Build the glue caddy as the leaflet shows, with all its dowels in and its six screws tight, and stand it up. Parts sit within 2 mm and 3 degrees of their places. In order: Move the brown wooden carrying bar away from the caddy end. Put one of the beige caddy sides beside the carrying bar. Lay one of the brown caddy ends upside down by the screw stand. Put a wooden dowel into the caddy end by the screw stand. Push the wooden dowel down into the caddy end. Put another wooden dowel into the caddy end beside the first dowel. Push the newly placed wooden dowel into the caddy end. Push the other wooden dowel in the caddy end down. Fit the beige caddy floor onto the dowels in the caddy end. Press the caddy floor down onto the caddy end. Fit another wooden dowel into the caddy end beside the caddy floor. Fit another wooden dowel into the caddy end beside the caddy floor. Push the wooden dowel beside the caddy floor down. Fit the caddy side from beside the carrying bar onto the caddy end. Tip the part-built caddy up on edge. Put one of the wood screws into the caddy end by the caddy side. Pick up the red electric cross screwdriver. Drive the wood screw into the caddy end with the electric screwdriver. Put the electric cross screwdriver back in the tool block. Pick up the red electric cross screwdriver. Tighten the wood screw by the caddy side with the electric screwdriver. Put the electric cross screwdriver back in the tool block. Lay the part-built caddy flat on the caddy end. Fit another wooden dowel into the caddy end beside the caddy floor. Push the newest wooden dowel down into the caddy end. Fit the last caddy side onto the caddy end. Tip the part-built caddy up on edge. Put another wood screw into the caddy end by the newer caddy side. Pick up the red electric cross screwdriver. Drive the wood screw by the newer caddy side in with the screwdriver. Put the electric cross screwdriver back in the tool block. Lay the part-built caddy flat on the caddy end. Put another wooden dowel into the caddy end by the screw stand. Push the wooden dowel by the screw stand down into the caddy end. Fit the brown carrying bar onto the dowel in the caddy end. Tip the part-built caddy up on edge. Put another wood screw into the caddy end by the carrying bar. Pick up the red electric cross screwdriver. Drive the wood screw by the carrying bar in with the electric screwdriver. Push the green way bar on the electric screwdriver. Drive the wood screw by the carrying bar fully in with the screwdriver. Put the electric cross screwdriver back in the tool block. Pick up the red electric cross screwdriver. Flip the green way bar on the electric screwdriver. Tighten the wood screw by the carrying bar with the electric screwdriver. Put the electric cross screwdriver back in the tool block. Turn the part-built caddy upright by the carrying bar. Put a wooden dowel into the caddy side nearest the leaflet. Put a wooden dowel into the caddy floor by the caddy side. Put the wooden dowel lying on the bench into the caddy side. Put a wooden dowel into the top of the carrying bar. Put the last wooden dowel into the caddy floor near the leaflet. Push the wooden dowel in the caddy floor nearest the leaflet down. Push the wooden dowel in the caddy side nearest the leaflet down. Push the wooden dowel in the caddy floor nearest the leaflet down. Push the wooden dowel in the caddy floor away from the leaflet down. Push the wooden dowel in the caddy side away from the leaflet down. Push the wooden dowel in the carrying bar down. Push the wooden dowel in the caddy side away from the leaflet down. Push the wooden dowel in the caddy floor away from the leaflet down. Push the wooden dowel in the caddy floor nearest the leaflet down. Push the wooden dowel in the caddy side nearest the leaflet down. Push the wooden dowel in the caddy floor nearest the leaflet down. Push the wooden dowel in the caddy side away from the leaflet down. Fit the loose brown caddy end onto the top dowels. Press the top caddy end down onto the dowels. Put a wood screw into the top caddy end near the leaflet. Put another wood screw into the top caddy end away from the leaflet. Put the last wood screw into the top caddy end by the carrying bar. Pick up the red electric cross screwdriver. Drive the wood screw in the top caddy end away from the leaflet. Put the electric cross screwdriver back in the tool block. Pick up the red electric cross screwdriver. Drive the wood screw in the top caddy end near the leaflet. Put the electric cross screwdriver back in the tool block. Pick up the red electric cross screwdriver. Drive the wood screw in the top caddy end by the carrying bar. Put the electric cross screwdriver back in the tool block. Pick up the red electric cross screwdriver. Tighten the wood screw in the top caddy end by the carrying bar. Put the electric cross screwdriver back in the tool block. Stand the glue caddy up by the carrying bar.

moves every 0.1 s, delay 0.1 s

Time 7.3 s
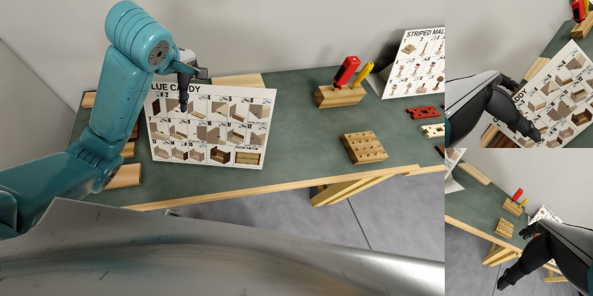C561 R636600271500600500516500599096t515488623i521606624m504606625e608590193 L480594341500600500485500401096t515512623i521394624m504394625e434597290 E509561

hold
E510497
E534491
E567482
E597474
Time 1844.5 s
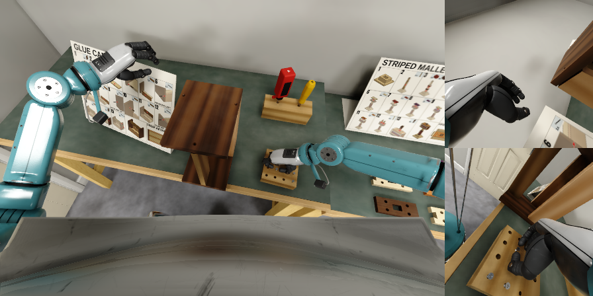C563 R551659313500600499407500537008t518530606i518564607m507544574e618573266 L454586358542565563438572468021t515471624i521436626m504435625e405593255 E500562

R500501499
R501502499
hold
hold
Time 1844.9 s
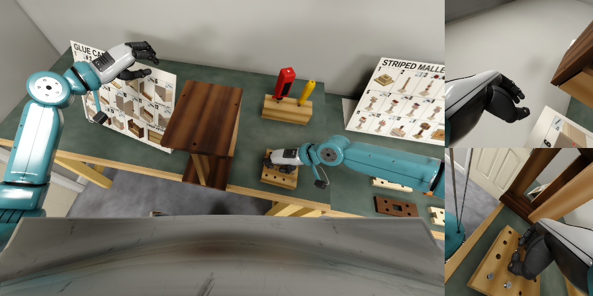C562 R546660312500600500407500538009t518530606i518564607m507544574e613574263 L450587357543565563438572468021t515471624i521436626m504435625e400594255 E500562

R501503499
hold
Ri499501501
hold
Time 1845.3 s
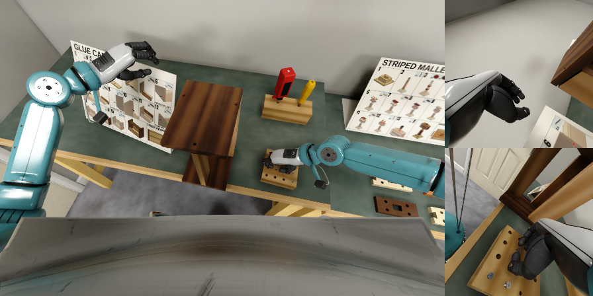C562 R546660312500600500407500538009t518530606i518564607m507544574e613574263 L450587357543565563438572468021t515471624i521436626m504435625e400594255 E500562

hold
Rt500505500i500496501
hold
Ri501495500
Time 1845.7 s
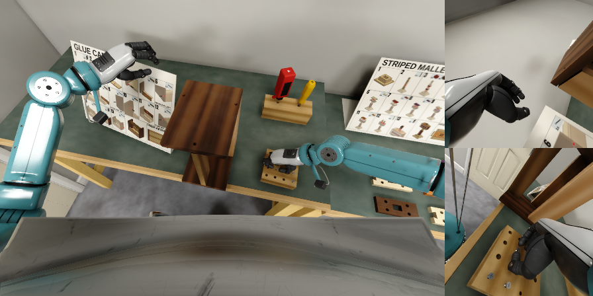C562 R546660312500600500407500538004t518533606i518562608m507544574e613574263 L450587357543565563438572468021t515471624i521436626m504435625e400594255 E500562

Ri501495500
Rt500501500
Rt500501500i500496501
R502502499t500502500i500496501
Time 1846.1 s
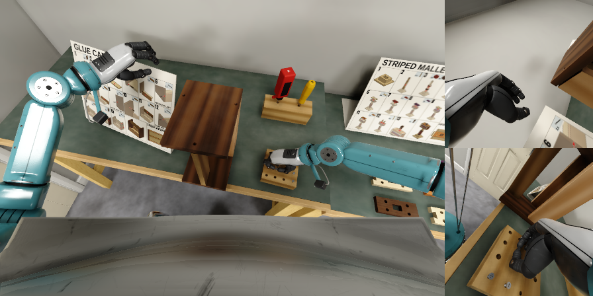C562 R546660311500600500407500538000t518535606i519557607m507544574e613574263 L450587357543565563438572468021t515471624i521436626m504435625e400594255 E500562

Rt500503500i500496501
Rt500499500i500500499
Rt500501498i500498498m500500499
Rt501502498m500500497
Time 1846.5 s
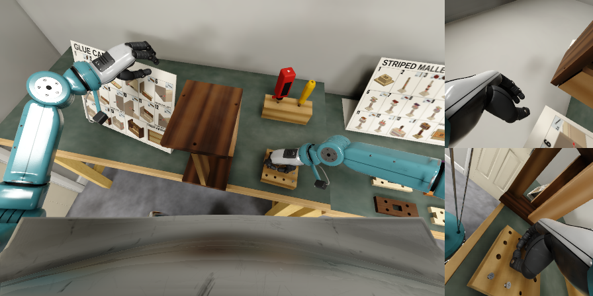C562 R546660311500600500407500538000t517536606i519556607m507544574e613574263 L450587357543565563438572468021t515471624i521436626m504435625e400594255 E500562

hold
Ri500498500m500500497
Rm500500497
Rt500503499m500500497
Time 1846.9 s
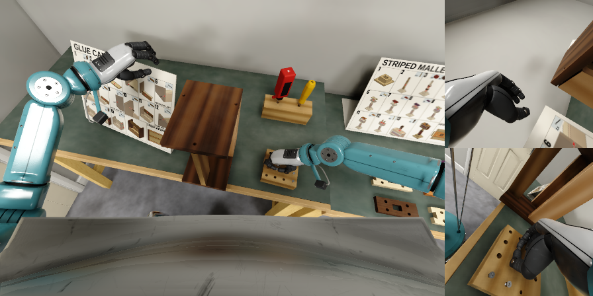C562 R546661311500600500407500538000t518536606i519555606m507544570e613574263 L450587357543565563438572468021t515471624i521436626m504435625e400594255 E500562

Ri500497500m500500497
R501501499m500500497
R502501498t500503499m500500497
Rt500504499m500500497
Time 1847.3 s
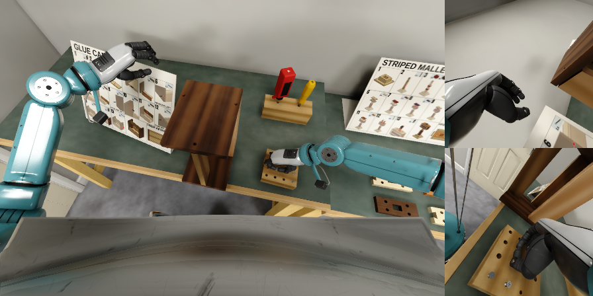C562 R546660311500600500407500538000t518536606i519554607m507544567e613574263 L450587357543565563438572468021t515471624i521436626m504435625e400594255 E500562

R501501499i501497499m500500497
Rm500501498
Ri501496498
hold
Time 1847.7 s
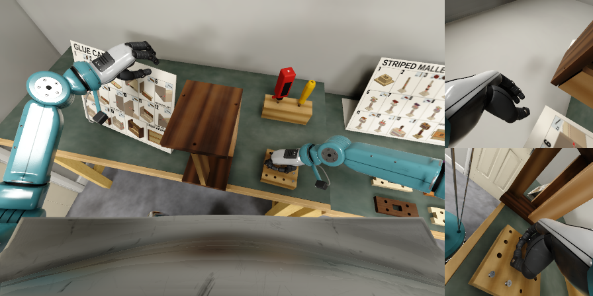C564 R551659313500600500407500537000t517537606i519555607m507545563e618573265 L454586358542565563438572468021t515471624i521436626m504435625e405593255 E500562

hold
hold
R501499499
R501497499
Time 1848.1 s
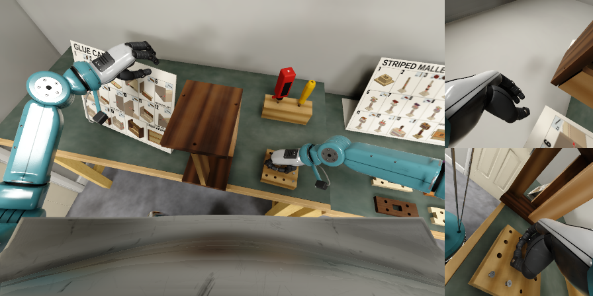C564 R551659313500600499407500537000t517537606i519554607m507545563e618573265 L454586358542565563438572468021t515471624i521436626m504435625e405593255 E500562

R500496500 L500500500
R500495501
R500495501
R500495500t501502499i500498500
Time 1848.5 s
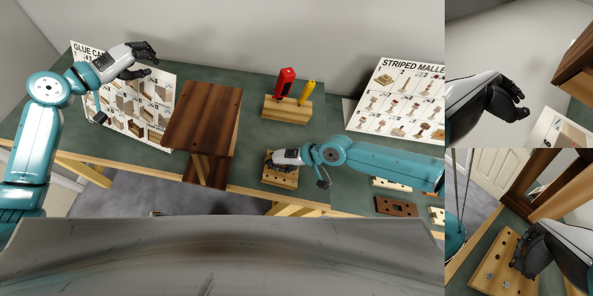C562 R547659311500600499407500538000t517537606i519553607m507545563e614573263 L450587357543565563438572468021t515471624i521436626m504435625e400594255 E500562

R500494500i500499500m500500502
R500493501t501501499m500499503
Rm500499503
Rm500499503
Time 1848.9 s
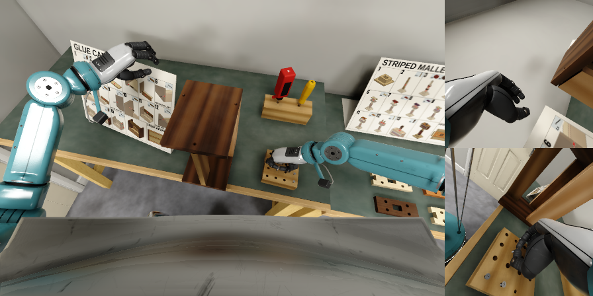C562 R547656311500600499407500538000t518537606i519554607m507544566e615572262 L450587357543565563438572468021t515471624i521436626m504435625e400594255 E500562

R500500500
hold
R500499500
R500497500
R500495500
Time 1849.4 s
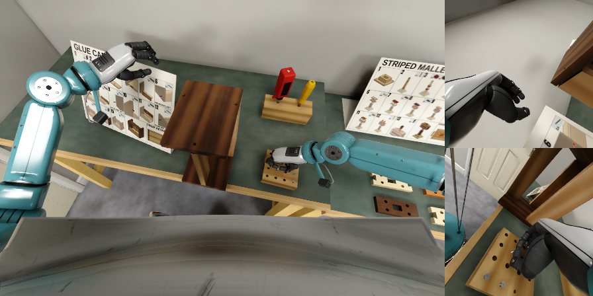C563 R551655313500600499407500537000t518537606i519554607m507544568e620571265 L454586358542565563438572468021t515471624i521436626m504435625e405593256 E500562

R500494500
R500494500
R500493500
R500492500
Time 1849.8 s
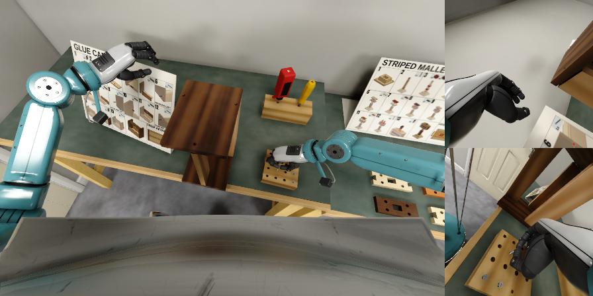C563 R551652313500600499407500537000t518537606i519554607m507544568e621570264 L454586358542565563438572468021t515471624i521436626m504435625e405593256 E500562

R500491500
R500492500
R500495499t500501500
hold
